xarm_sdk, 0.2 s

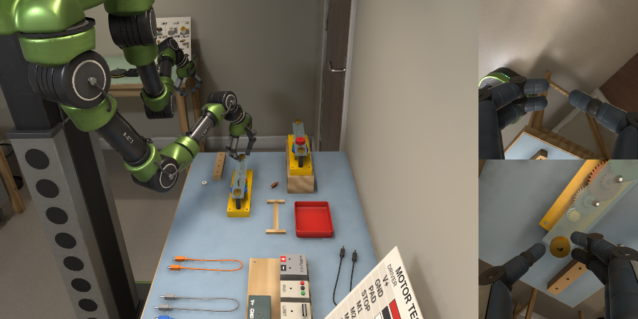R 375 286 99, 0 0 -100, -71 -70 0, 31, tips 0 -24 145, 12 24 147, -12 23 147. L 100 759 142, 0 0 -100, 85 53 0, 22, tips 0 20 130, 12 -19 130, -12 -19 131. Base. Camera 499 -1005 851, -9 85 -51, 100 7 -5
right.set_servo_cartesian([374.9, 286.4, 99.2, -179.9, -0.2, -45.5])
right.set_gripper_position(208)
right.move_thumb(0.0, -24.4, 145.4)
right.move_index(11.5, 23.6, 146.7)
right.move_middle(-11.5, 23.3, 146.7)
left.set_servo_cartesian([100.3, 759.1, 141.6, -179.9, 0.2, 121.9])
left.set_gripper_position(148)
left.move_thumb(0.0, 20.2, 129.6)
left.move_index(11.5, -18.6, 130.2)
left.move_middle(-11.5, -19.0, 130.6)
base.move(0.0, 0.0, 0.0)

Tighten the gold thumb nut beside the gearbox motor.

right.set_servo_cartesian([375.0, 286.4, 99.4, -179.8, -0.1, -45.6])
right.set_gripper_position(175)
right.move_thumb(0.0, -20.4, 145.4)
right.move_index(11.5, 19.6, 146.7)
right.move_middle(-11.5, 19.3, 146.7)
left.set_servo_cartesian([100.1, 759.1, 141.6, -179.9, 0.2, 121.9])
left.set_gripper_position(150)
left.move_thumb(0.0, 20.3, 129.5)
left.move_index(11.5, -18.7, 130.2)
left.move_middle(-11.5, -19.1, 130.5)
